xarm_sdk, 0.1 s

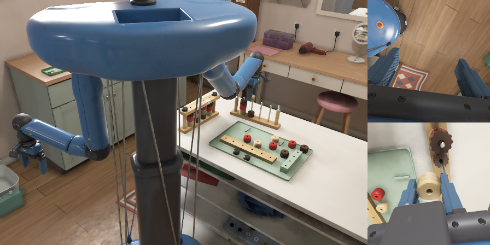R 463 -637 955, -1 0 -100, 64 -77 -1, 39. L 220 472 864, 0 0 -100, 64 77 0, 94. Base. Camera -1007 152 1768, 82 -23 -52, -26 -97 2
right.set_servo_cartesian([463.1, -637.2, 955.2, -179.6, 0.1, 39.8])
right.set_gripper_position(351)
left.set_servo_cartesian([219.6, 471.6, 863.8, 180.0, 0.1, 139.9])
left.set_gripper_position(850)
base.move(0.0, 0.0, 0.0)

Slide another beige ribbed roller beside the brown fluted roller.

right.set_servo_cartesian([475.5, -651.2, 954.8, -179.9, 0.1, 39.8])
right.set_gripper_position(4)
left.set_servo_cartesian([219.5, 471.8, 863.8, 180.0, 0.2, 139.9])
